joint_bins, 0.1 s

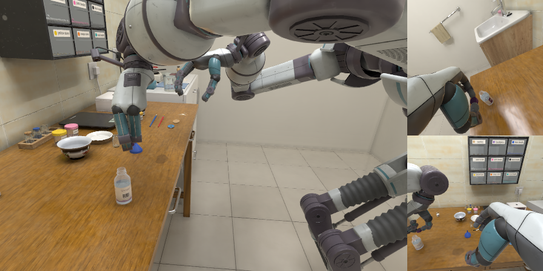R joints 96 34 -53 135 -150 98 -79, 668 15 196, 29 48 -82, 93 -33 14, 69, tips 22 14 153, 30 103 155, 6 104 155. L joints 141 37 -109 92 86 -113 154, 781 268 119, 0 0 -100, 24 -97 0, 7, tips 25 -38 133, 27 -75 135, 8 -56 81. Torso joints 279. Camera 600 749 348, 4 -93 -37, -100 -6 4

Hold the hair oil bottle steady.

129 124 115 127 115 125 145 154 128 126 128 128 129 128 128 128 128 131 128 121 126 133 132 129 0 128 128 128 128 128 128 128 128 128 128
